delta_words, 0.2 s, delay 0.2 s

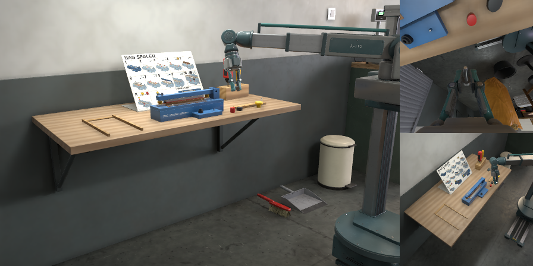R 159 277 1718, 11 94 -33, 95 0 32, 15. Base. Camera 1227, 0 27 96, 100 1 0

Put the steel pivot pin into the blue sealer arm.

R left 47 down 24 away 50 tipnear 5 ccw 15 tipright 3 close 7 B500500500
